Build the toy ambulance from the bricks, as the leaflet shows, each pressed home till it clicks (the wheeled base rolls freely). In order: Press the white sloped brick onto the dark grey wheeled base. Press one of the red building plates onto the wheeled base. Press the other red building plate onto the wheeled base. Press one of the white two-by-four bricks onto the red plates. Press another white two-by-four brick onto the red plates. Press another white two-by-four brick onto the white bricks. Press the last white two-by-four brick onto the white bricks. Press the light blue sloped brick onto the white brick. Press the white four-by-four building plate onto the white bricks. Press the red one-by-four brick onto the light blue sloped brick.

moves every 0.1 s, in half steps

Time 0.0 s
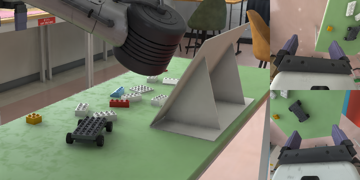C518 R497548494502600499587497450094e504531419 L404550558499600497587499450094e331536574

hold
B501500498
B503500492
B506500484
B509500475
B512500466
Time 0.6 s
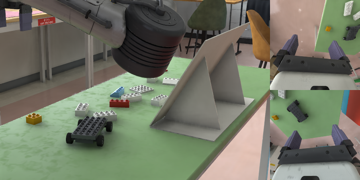C518 R500548490502600499585497447094e503531415 L409550559499600497584499446094e337536577

B515501458
B519502451
B522502445
B525503439
B527505433
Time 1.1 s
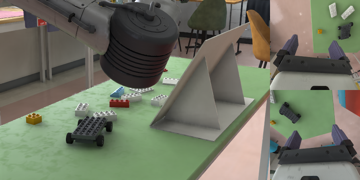C518 R509548473502600498574497432094e498531399 L433550558499600498573499432094e365536589

B529507427
B531509423
B532511420
B533513417
B533515415
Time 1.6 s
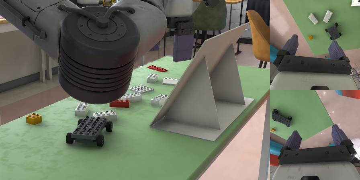C518 R514548449501600498552498414094e483531381 L465550551498600498551499414094e408536600

B532518414
B531521414
B530522415
B528523416
B525523419
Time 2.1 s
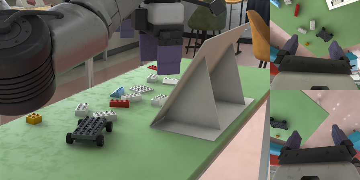C518 R509548428501600498526498403094e457531370 L489550540497600499525500403094e453536602

B522524421
B519523426
B516522430
B513521436
B511519442
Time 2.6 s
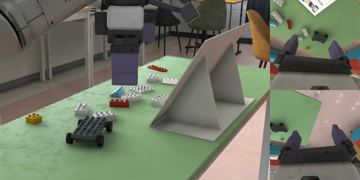C518 R492548410500600497496498400094e429531370 L507550522497600500496499400094e486536594

B510517449
B507515456
B505512463
B504509471
B502506480
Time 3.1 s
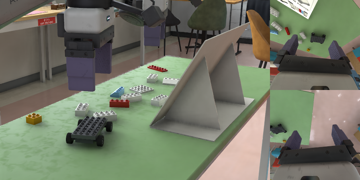C518 R480548403500600498481497402094e411531373 L511550512497600500481499402094e502536586

B500503489
hold
hold
hold
hold
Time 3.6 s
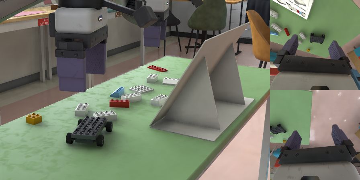C518 R478548402500600497479497402094e409531374 L511550511497600500479499402094e503536585

hold
hold
hold
L503498512500502500481e502492514
L506496527e505480533
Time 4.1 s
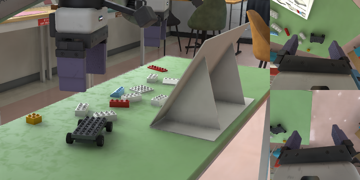C518 R478548402499600497479497402094e409531374 L511550511497600500478499402094e503536586

L508494550499504497500e505462562
L513492569500508496500e504444588
L518490591500510496500e496428610
L518488605499510497500e484420622
L514490610497512497500e466440619
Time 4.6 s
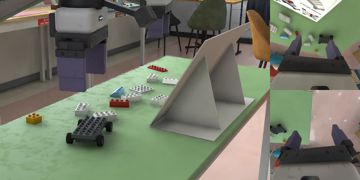C518 R478548402500600497479497402094e409531374 L515548531500600499472500404075e503521610

L508496609498512495500e451466609
L502496606498512495500e440476603
L499494605500512496500e436472598
L493492607500512496500
L489490607498512495500
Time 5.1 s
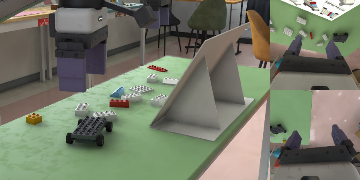C518 R478548402500600498479497402094e409531374 L515547559505600497461500408075e487512637

L482490608498514495500
L476492607498514495500
L469494607498514495500
L464496604497512497500
L458496602497512497500
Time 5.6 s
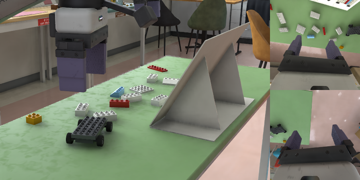C518 R478548402500600498479498402094e409531374 L509545587509599494450499413075e459500658

L453494599498512495500
L447492597498514495500
L444492591497514497500
L440490589497512497500
L435490589497512497500
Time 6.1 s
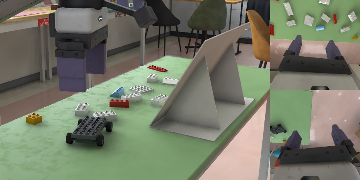C518 R478548402500600498479498402094e409531374 L495543612512599490440500420075e426479666

L431490585497512497500
L428492582497512497500e379448476
L426490576497512497500e384460470
L426488572497512497500e391470464
L431490561497510497500e404488465
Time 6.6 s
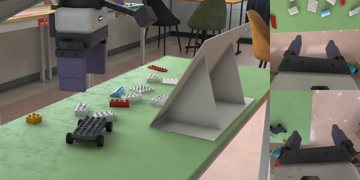C518 R478548402500600497479497402094e409531374 L476540633514598486432500427075e395465659

L438494549497508497500e417504469
L456498535498506499500e442506478
L471500524500504500500
L488498512
hold
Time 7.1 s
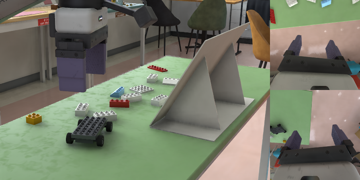C518 R478548402500600497479497402094e409531374 L465539641515597484428500431075e381466654

L500500500
hold
hold
R500504500 L500498500
R500514500e500512500 Le496510498
R500524500e500524500 Le494520495
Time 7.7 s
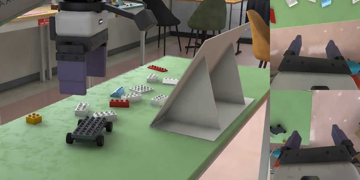C518 R478550402499600497479497402094e409532374 L465539641515598484428500430075e380466653

R500530500e500532500 Le490526493
R500532500e500534500 Le490528493
R500536500e500538500 Le493530492
R500538500e500538500 Le493532492
R500534500e501536498 Le493530492
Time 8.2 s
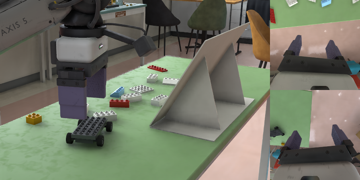C518 R478560402499600497479497402094e409542374 L465539641515598484428500430075e378474652

R500530500e500530500 L500500500e494526495
R500522500e500524500 L500502500e497520497
R500514500e500514500 Le498512499
hold
hold
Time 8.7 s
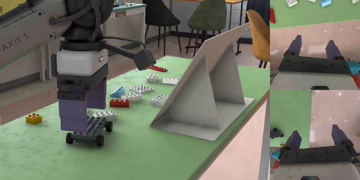C518 R478564402500600497479497402094e409547374 L465539641515598484428500430075e377478651

L509508500500494500500
L521518498501484503500
L539532496503470503500
L557544495503458503500
L568558496502446505500
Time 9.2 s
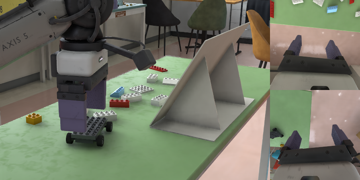C518 R478564402499600497479497402094e409547374 L475547640516598489447499415075e387477655

L574566496504436506500
L579572496503432508500
L582572498501432507500e616544535
L583572496501432507500e611562531
L582572493501432507500
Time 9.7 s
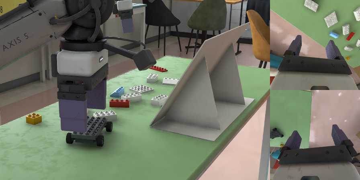C518 R478564402499600497479497402094e409547374 L495565639512599500505499400075e416484664

L582572493499430508500
L582572493499430508500
L582572493499432508500
L582570493497432507500
L580568497496432505500
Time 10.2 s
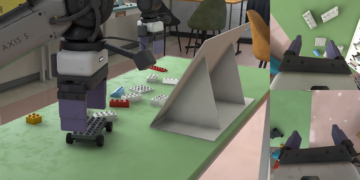C518 R478564402499600497479497402094e409547374 L517584637504600502563499422075e442505665

L579570496496432505500
L574570496494436504500
L570568495494440504500
L557560495497452503500
L540550494497466501500
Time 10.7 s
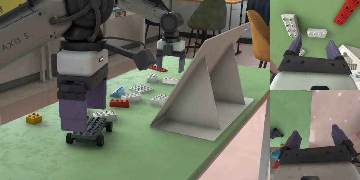C518 R478564402499600497479497402094e409547374 L534602636500600498593500463075e460524657

L521536498498482499500
L508526501500492500500
L503516503
L502508501
hold
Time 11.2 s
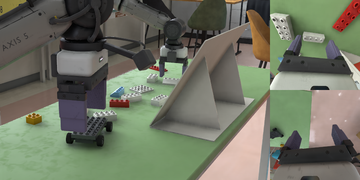C518 R478564402499600497479497402094e409547374 L536607636500600497595500469075e463529654

hold
hold
L496504500500496500500
L491506500500492500500
L494508499
L498508499
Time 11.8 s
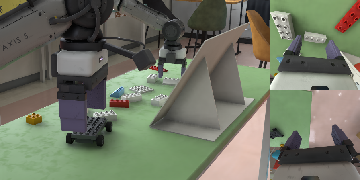C518 R478564402499600497479497402094e409547374 L535607636500600498596499472075e463529654

L500506500
L500504500
hold
L500502500500500500482
L500500500
hold
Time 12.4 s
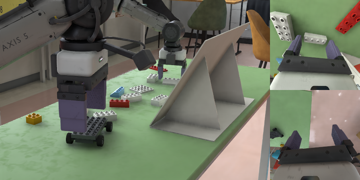C518 R478564402499600497479497402094e409547374 L535609636500600498596500472075e463529654

hold
hold
hold
hold
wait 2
L500504500
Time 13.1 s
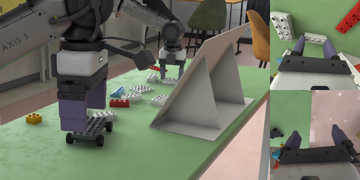C518 R478564402499600497479497402094e409547374 L535609636500600498596500472057e463529654

L500508500
L500508500
L499508502
L499508502500500500489
hold
hold
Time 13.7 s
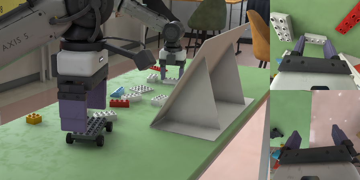C518 R478564402500600497479497402094e409547374 L535609636500600497596499472057e463529654

hold
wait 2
L498502499
L499492502
L499478502
L504466502
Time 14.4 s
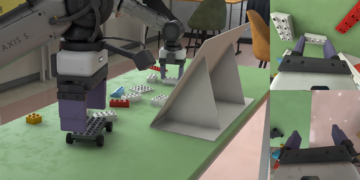C518 R478564402499600497479497402094e409547374 L535608636500600498596499472056e463528655

L504464500
L503466499
L501472498
L500482500
L499492502
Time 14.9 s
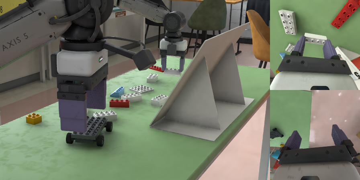C518 R478564402499600497479497402094e409547374 L535600636500600498596499472056e462525656

hold
hold
hold
L493500490500506500500
L486500478500516500500
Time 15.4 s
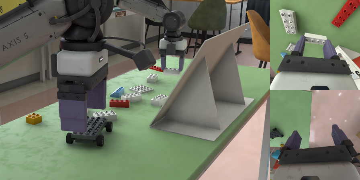C518 R478564402499600497479497402094e409547374 L535599635500600497596499471056e461525656

L477498459500530500500
L468498444500542500500e496488505
L461498425500554500500
L457498415497562501500
L454500411499566502500
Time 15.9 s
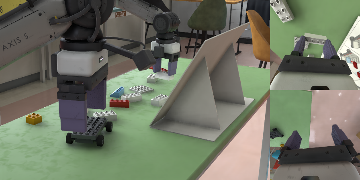C518 R478564402499600497479497402094e409547374 L525599617499600498572499431056e460523657

L453498411500568500500
L453498409500568500500
L455498410499568502500
L454496411499566502500
L451494414500566500500
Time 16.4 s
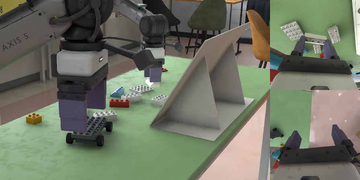C518 R478564402499600497479497402094e409547374 L514598597498600499524500403056e463527655

L449496413500568500500
L451498410499568502500e534526474
L452498406499566502500e542530466
L456496408500566500500
L455496410500568500500
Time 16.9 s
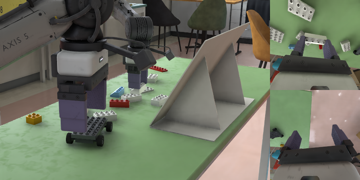C518 R478564402499600497479497402094e409547374 L501597571498600501458500409056e472535647

L453496409500568500500
L452496406500566500500
L451496405500566500500
L450496407499568502500
L450494412499568502500e555528417
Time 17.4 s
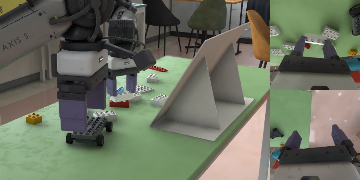C518 R478564402499600497479497402094e409547374 L488596547498600502413499450056e485546630

L452492412500566500500
L454492413500566500500
L453494411500566500500
L454498413500560500500
L462506428500550500500
